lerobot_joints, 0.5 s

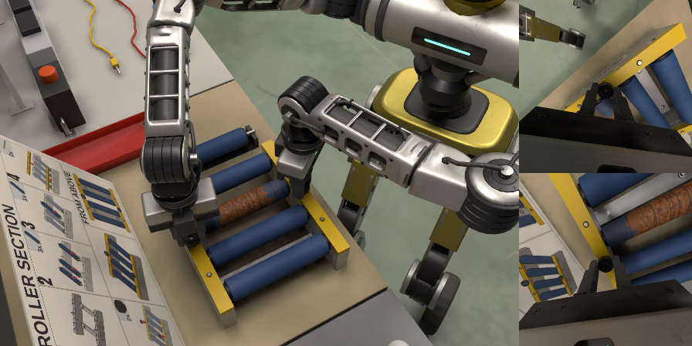R joints 113 35 -129 81 -66 70 166, 520 -242 91, 0 0 -100, -75 66 0, 26. L joints 87 -10 -89 87 87 -92 -165, 328 -135 90, 0 0 -100, 99 16 0, 27. Torso joints 403. Camera 803 134 842, -48 -37 -79, -55 83 -5
{"right_j1.pos": 113.1, "right_j2.pos": 35.2, "right_j3.pos": -129.3, "right_j4.pos": 81.0, "right_j5.pos": -66.1, "right_j6.pos": 69.7, "right_j7.pos": 166.1, "right_grip.pos": 24, "left_j1.pos": 87.0, "left_j2.pos": -9.7, "left_j3.pos": -88.8, "left_j4.pos": 86.8, "left_j5.pos": 86.8, "left_j6.pos": -91.7, "left_j7.pos": -164.7, "left_grip.pos": 24, "t1.pos": 403.0}

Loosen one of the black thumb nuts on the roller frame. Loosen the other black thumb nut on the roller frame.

{"right_j1.pos": 109.2, "right_j2.pos": 37.4, "right_j3.pos": -123.0, "right_j4.pos": 80.8, "right_j5.pos": -70.9, "right_j6.pos": 72.6, "right_j7.pos": 104.4, "right_grip.pos": 17, "left_j1.pos": 86.7, "left_j2.pos": -9.7, "left_j3.pos": -88.8, "left_j4.pos": 86.5, "left_j5.pos": 86.7, "left_j6.pos": -91.8, "left_j7.pos": -102.6, "left_grip.pos": 17, "t1.pos": 404.7}
